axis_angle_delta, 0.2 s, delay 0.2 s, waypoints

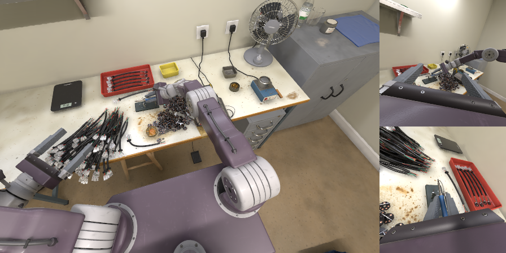R 680 26 829, 46 65 -61, 84 -9 53, 20. L 355 271 1070, 71 -70 -7, -70 -71 -3, 110. Camera 7 -18 1571, 50 -15 -86, -29 -96 0

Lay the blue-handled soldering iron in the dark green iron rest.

right position: 0.0 -0.1 -1.8; rotation: -0.02 -0.88 -0.47 0.1; gripper: 0.0
left position: 0.0 0.0 0.0; rotation: 0.65 -0.75 -0.09 0.1
